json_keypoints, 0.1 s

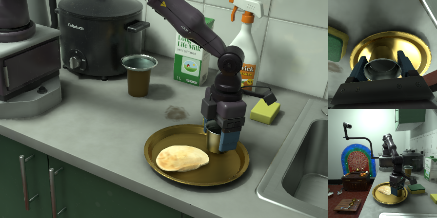R 550 72 42, 0 0 -100, 77 -64 0, 67. Camera 806 -708 552, -40 78 -49, 87 49 6
{"arm": {"points": [550.4, 72.0, 162.0, 517.1, 100.0, 42.0, 583.6, 44.3, 42.0]}}

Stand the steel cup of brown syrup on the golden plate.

{"arm": {"points": [550.3, 71.9, 157.0, 520.9, 96.8, 37.0, 579.7, 47.5, 37.0]}}
